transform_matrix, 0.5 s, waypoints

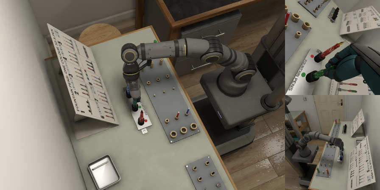R 559 -23 962, -1 0 -100, 25 97 0, 4, tips 13 30 104, 18 45 106, 3 48 105. Base. Camera 776 476 2148, -19 -39 -90, -92 38 3
matrix: -0.967 0.255 -0.006 0.559 0.255 0.967 0.001 -0.023 0.006 -0.001 -1.000 0.962; gripper: 0.004; thumb: 0.013 0.030 0.104; index: 0.018 0.045 0.106; middle: 0.003 0.048 0.105
base: 0.000 0.000 0.000

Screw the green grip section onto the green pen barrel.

matrix: -0.543 0.840 0.002 0.560 0.840 0.543 0.001 -0.021 0.000 0.002 -1.000 0.963; gripper: 0.000; thumb: 0.013 0.039 0.101; index: 0.017 0.039 0.103; middle: 0.004 0.044 0.103
